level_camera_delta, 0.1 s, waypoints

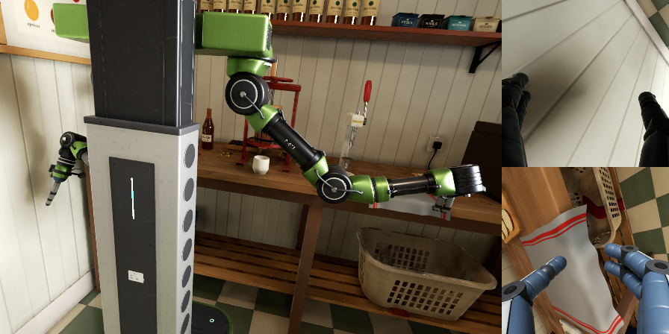R 703 312 834, 31 78 54, -38 62 -68, 45, tips 0 -32 145, 12 30 147, -12 30 147. L -803 484 1018, -58 79 21, 33 46 -82, 126, tips 0 75 145, 12 -74 147, -12 -74 147. Camera 1263, 3 29 96, 100 -10 0

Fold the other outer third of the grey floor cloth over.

R487484546475490512501t500500500i500500500m500501500 L500501501500502499500
